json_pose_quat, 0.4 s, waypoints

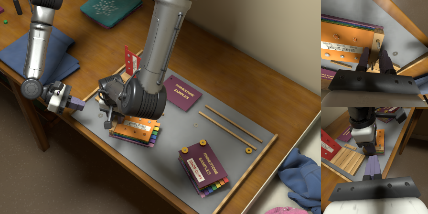R 304 26 949, -63 68 -37, 74 68 0, 0. L 213 102 883, 0 1 -100, 54 -84 0, 29. Base. Camera 651 893 2185, -37 -45 -81, -78 63 0
{"right": {"position": [0.304, 0.026, 0.949], "rotation": [0.513, -0.334, -0.758, -0.225], "gripper": 0.000}, "left": {"position": [0.213, 0.102, 0.883], "rotation": [0.002, -0.960, -0.281, -0.003], "gripper": 0.029}, "base": [0.000, 0.000, 0.000]}

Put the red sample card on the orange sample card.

{"left": {"position": [0.187, 0.098, 0.957], "rotation": [0.011, -0.922, -0.387, -0.012]}}
